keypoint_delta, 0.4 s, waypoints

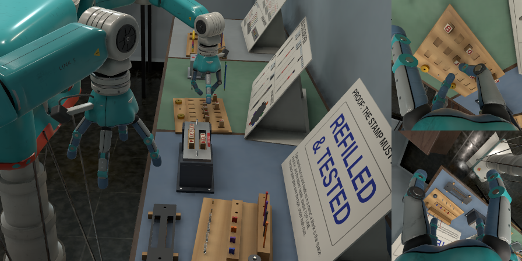R -119 427 659, 0 100 0, 9 0 100, 126, tips 0 -73 123, 72 0 123, 0 72 123, -72 0 123. L 58 606 1331, 0 100 0, 100 0 7, 15, tips 0 14 123, 96 0 109, 0 -14 123, -96 0 109. Base. Camera 678, 2 49 87, 100 -5 0

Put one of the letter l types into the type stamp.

R500500500 L500521500495499500504499501t500501500i499500500m500499500r500500500 B500500500
